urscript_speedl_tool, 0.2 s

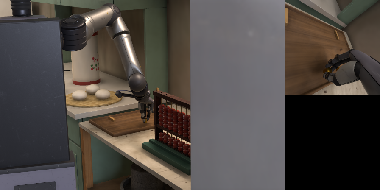R -6 589 1869, 0 100 -1, 38 0 93, 8, tips 13 29 104, 20 49 105, 6 50 105, -8 35 48. Base. Camera 628, -1 25 97, 100 3 0

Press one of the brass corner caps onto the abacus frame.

speedl(in_tool([-0.006, -0.001, -0.118, 0.00, 0.00, 0.00]), a=5)
rq_move(255)
set_thumb([0.000, 0.000, 0.000])
set_index([0.000, 0.000, 0.000])
set_middle([0.000, 0.000, 0.000])
set_ring([0.000, 0.000, 0.000])
set_base([0.000, 0.000, 0.00])
